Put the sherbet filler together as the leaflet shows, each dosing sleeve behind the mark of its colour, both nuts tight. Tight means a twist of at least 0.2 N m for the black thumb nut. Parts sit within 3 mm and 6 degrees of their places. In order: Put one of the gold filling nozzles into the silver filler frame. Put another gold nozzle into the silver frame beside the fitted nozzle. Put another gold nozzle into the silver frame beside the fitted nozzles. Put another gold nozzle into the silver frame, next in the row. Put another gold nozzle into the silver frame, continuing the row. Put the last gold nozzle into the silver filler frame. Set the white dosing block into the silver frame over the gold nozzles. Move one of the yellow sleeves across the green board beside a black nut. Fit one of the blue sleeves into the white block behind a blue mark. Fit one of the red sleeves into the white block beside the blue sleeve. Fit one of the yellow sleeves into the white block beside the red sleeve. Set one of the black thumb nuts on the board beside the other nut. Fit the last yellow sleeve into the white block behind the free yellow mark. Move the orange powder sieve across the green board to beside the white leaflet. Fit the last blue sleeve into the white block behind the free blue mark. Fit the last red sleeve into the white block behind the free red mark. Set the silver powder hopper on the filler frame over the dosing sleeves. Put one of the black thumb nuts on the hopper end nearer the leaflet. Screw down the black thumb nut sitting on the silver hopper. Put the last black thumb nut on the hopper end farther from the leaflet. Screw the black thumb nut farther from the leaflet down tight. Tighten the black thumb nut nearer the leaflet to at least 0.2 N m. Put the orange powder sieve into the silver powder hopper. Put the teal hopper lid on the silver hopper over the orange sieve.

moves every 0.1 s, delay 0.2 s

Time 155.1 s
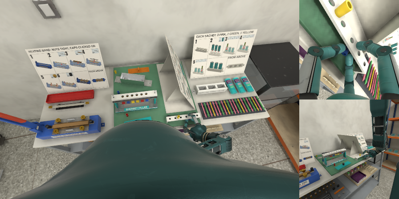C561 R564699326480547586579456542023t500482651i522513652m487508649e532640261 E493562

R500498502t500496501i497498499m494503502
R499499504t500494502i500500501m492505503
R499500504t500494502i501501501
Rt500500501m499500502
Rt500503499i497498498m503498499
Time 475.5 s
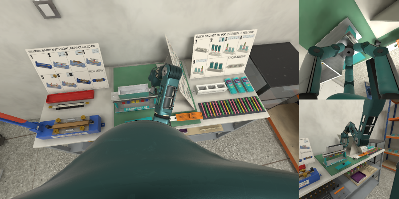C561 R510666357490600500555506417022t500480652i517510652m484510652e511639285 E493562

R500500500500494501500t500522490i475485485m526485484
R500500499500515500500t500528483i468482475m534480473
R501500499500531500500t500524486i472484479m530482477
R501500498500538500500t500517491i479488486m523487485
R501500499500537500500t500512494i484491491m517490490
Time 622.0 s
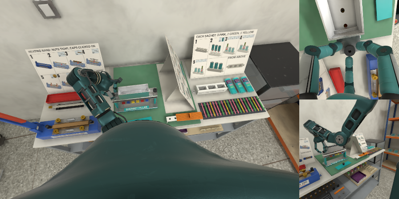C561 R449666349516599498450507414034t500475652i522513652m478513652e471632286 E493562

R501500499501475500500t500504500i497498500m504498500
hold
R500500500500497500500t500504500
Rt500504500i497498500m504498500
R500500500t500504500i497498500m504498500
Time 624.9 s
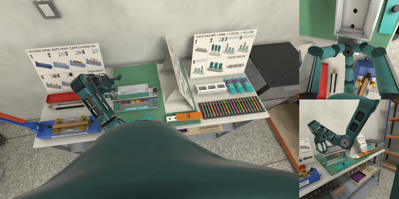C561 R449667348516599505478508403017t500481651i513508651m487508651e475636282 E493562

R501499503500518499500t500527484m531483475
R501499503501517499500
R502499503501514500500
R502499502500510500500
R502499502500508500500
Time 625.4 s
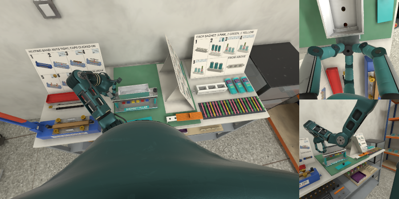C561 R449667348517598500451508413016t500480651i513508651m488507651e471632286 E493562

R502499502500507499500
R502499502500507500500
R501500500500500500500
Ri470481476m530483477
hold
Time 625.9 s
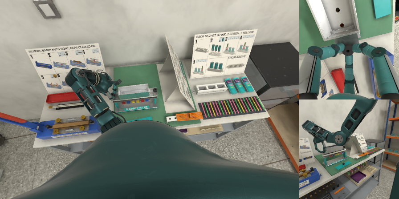C561 R449667348517599497441508420016t500480651i513508651m488507650e470631288 E493562

Ri470481476m529484477
R501500501i470481476
Rt500526486i473482479m527485480
Rt500512494i487491492m513493492
Rt500499500i499500500m500500501
Rt500499500i501500500m499500500
Rt500499500i501501500m499501500
Rt500498499i501501499m499501499
R501500500t500496499i502501499m498501499
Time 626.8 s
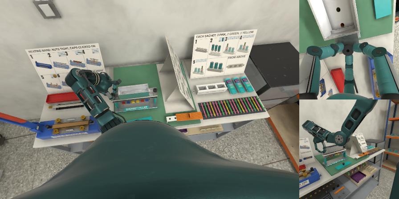C561 R449666348517599498443508418020t500478652i515509652m487508652e470631287 E493562

Rt500496500i503502499m497501499
Rt500499501
Rt500502500i501501500
Rt500502500i503502501m496502501
Rt500500501m495503501
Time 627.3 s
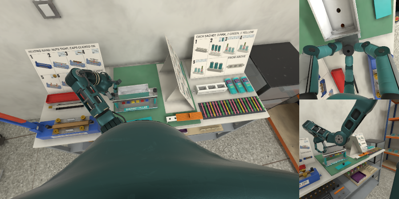C561 R449666348517599498442508419027t500474652i518510651m484509650e470631287 E493562

Rt500499501i503502501m495503502
R500497500
R500492500
R500489500
R500488500
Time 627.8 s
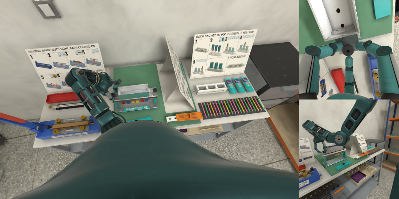C561 R449666348517599498442508419033t500475652i521512652m478512652e470631287 E493562

R500492500
hold
hold
R500491503501503503500
R499483507502507506500
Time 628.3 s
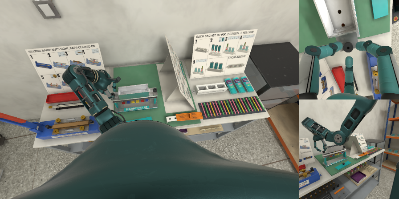C561 R449662348517599498442508419034t500475652i522512652m478513652e469630288 E493562

R500482514504514511500
R501489519506519515500
R503495523507523518500
R504498525508525519500t500497500i502501501m498501500
R507500525508526520500
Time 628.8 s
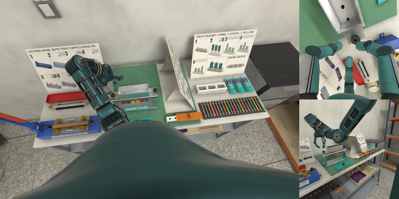C561 R448656354500600503426502433034t500475652i522513652m478513652e470628292 E493562

R509501524508526520500m498501500
R512502522508526519500i501501500
R514502521507527519500
R515503521506527519500
R515502521505528519500
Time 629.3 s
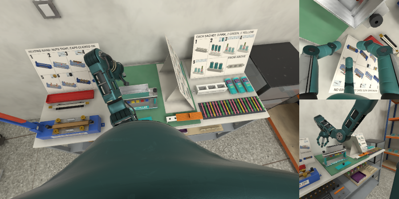C561 R451656366473594521407481468038t500472652i523513653m476514652e477628296 E493562

R515501519505529519500
R516500518504529519500
R516500516503530519500
R516498516502530519500
R516499514501531519500
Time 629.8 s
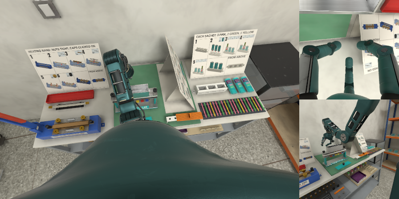C561 R459656378460578549416447515039t500472652i524514653m476514652e485631296 E493562

R516499512500531518500
R516500510499531518500
R516500509499532518500
R517500508498532518500
R518500506497532518500
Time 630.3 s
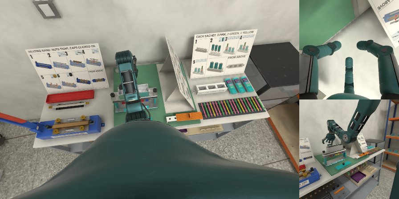C561 R467656385470566569457426552039t500472652i524514653m476514652e490632296 E493562

R519500503496532517500
R519500500495532517500
R519500497494532517500
R519501495493532517500
R520502492492531517500
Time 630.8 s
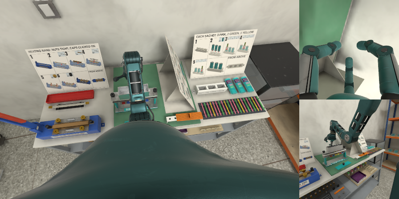C561 R477656387492565576516426565039t500472652i524514653m476514652e494633296 E493562

R521501490492531517500
R522501488491531517500
R522500488490531517500
R522499487489530517500
R522498486489529516500
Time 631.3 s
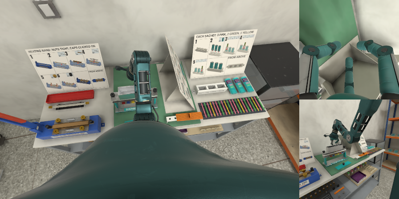C561 R488657382511576564569448550039t500472652i524514653m476514652e498633295 E493562

R523498485488528516500
R523497485487528516500
R521497485487528516500
R520497484486528516500
R518497483486527516500
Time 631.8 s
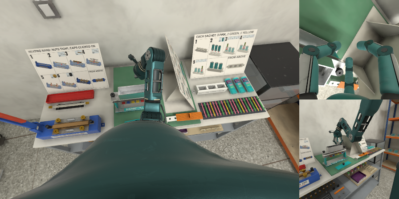C561 R500656374513591539597480514039t500472652i524514653m476514652e504632297 E493562

R516498482486526516500
R514500481485526516500
R513502480485526516500
R509507480487524515500
R506512481489520513500
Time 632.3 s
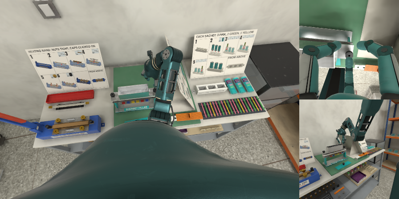C561 R507655366500599514596504474039t500472652i524514653m476514652e512631297 E493562

R503516486492514508500
R501517492495508504500
R499511497
hold
R500501500
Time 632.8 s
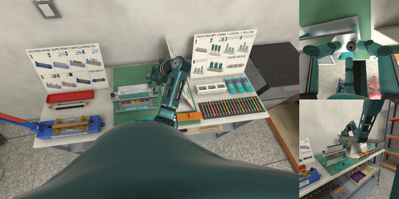C561 R510662357483598498581513444039t500472652i524514653m476514652e515635292 E493562

R500500500500500500500
R500501500t500502500i498499500m502499500
R501504500t500504499i495497498m505497498
R501508499t500502500i499499500m501499500
R501510499t500504499i495497498m505497498
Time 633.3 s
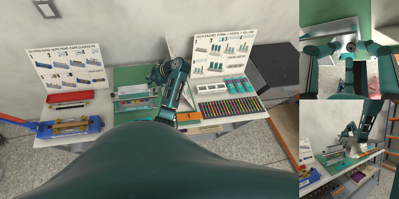C561 R510662357483598498581513443037t500473652i523513653m477513652e515635291 E493562

R501509500t500499501i501501501m499501501
R501506500
R500502500
hold
Rt500504500i498499500m502499500
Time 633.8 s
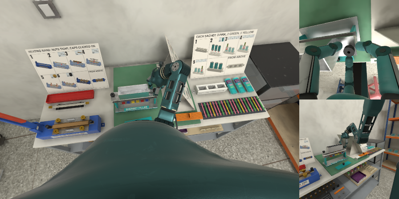C561 R510666357483598498581513443033t500474653i521512652m479512652e515636289 E493562

Rt500506500i496497500m504498500
Rt500506500
Rt500506500i496497500m504498500
Rt500506500i495497500m504498500
Rt500506500i499500500m504498500
Rt500501499m504498500
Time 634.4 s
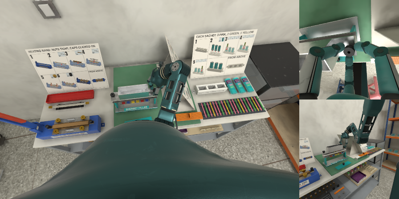C561 R510666357483598498581513443024t500480653i518511653m482511652e515636289 E493562

Rt500508497i491495496m506496497
Rt500518490i478487487m519489488
Rt500524487i471483481m525486482
hold
R500499500500501500500i474485483m524486484
R500500500500506500500
R500500500500512500500
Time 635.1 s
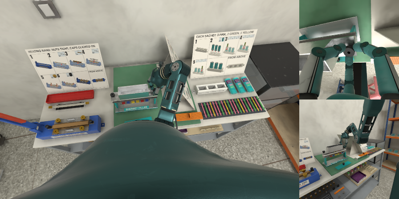C561 R510666357483598498581513443018t500483653i516509652m485508652e515636289 E493562

R500500500500516500500
R500500500500517500500t500526485i471483480m527485481
R500500500500517500500t500528483i469481477m530483478
R500499500500517500500t500531480i466480473m532481474
R500499500500513500500
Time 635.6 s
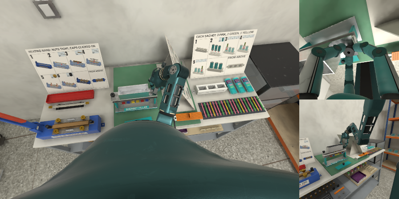C561 R510667357483598502569513428018t500483653i515509652m486508652e514638286 E493562

R500499501501509500500
R500499501501506500500
R500499501500506500500
R500500501500506501500
R500500501500506501500
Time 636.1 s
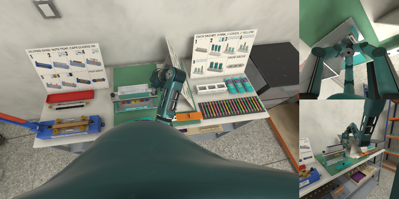C561 R510667357484598506553514416017t500483653i515509652m486508651e512640282 E493562

R500499501500506500500
R500499501500506500500
R500500501500506500500
R500500501500506500500i467480474m532481474
R500499501500506500500
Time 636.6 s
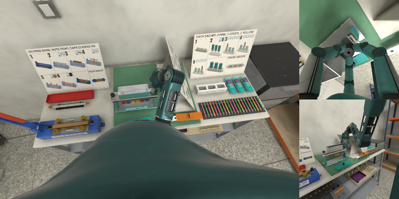C561 R510667357484598507544513411017t500483653i515509652m486508651e511641280 E493562

R500500501500506500500
hold
Ri467480474m532481474
Ri467480474m532481474
Ri467479474m532481474
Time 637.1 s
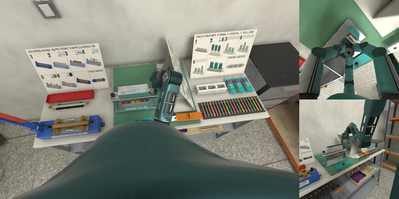C561 R510667357485598508537513408017t500483653i515509652m486508651e510641279 E493562

Rt500524486i474484482m525485482
Rt500509496i490494495m509494495
Rt500499500i501500500m499500500
Rt500499500
Rt500498500i501501500m499501500
R500500500t500498500i501501500m499501500
R500500500t500494499i504503499m496502499
Rt500493500i507504500m494504500
Rt500495499i505503500
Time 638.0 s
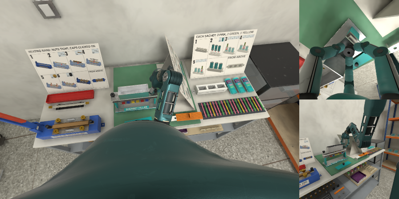C561 R510666357485598508536513408023t500480653i518510652m483510652e510641279 E493562

Rt500498500i502501501m497502501
R500500500500498500500
R500500500500489500500
R501500500500479500500
R501500501500474500500
